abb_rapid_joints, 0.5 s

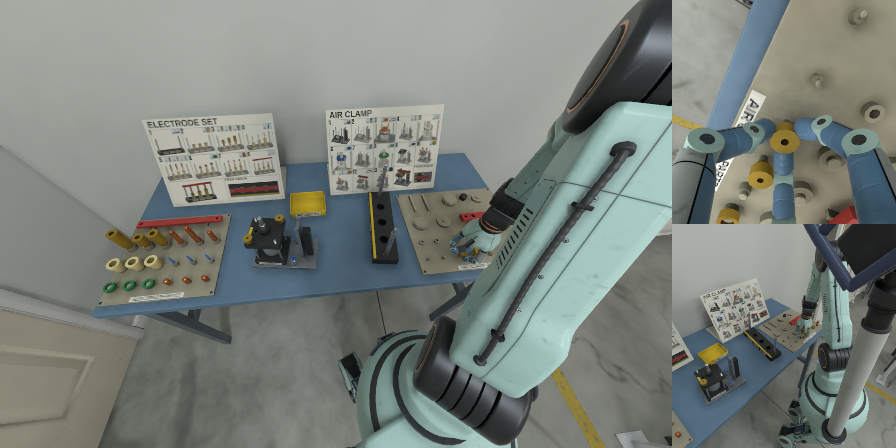R joints 58 22 129 15 26 -51, 182 -321 897, 0 0 -100, 94 -33 0, 19, tips 0 -17 146, 16 10 146, -15 9 146. Torso joints 280. Base. Head -24 54. Camera 39 180 1520, 53 -24 -81, -41 -91 0
MoveAbsJ [57.8,22.1,128.6,14.7,25.8,-51.4], vmax, fine, tool0;
g_MoveTo 19.2;
Set_thumb [0.0,-16.9,146.1];
Set_index [15.7,9.7,146.4];
Set_middle [-15.3,8.6,145.9];
Set_torso [280.0];
Set_base [0.0,0.0,0.0];
Set_head [-24.0,54.3];

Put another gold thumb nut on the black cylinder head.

MoveAbsJ [57.8,21.5,128.6,14.4,26.4,-51.1], vmax, fine, tool0;
g_MoveTo 4.6;
Set_thumb [0.0,-5.7,140.7];
Set_index [1.5,-0.3,138.3];
Set_middle [-1.7,1.8,138.5];
Set_base [0.1,0.1,0.0];
